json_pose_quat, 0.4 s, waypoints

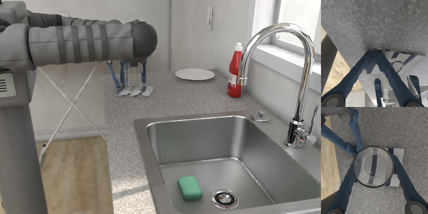R 483 187 971, 7 48 -87, 98 -18 -2, 79. L 441 250 929, 1 -40 -92, 94 -32 15, 11. Camera 213 -1062 1373, 28 88 -39, 95 -30 0
{"right": {"position": [0.483, 0.187, 0.971], "rotation": [0.168, -0.744, -0.619, -0.188], "gripper": 0.079}, "left": {"position": [0.441, 0.250, 0.929], "rotation": [0.171, 0.805, 0.557, -0.113], "gripper": 0.011}}

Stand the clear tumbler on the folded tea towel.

{"right": {"rotation": [0.168, -0.744, -0.619, -0.186], "gripper": 0.105}, "left": {"position": [0.441, 0.250, 0.928]}}
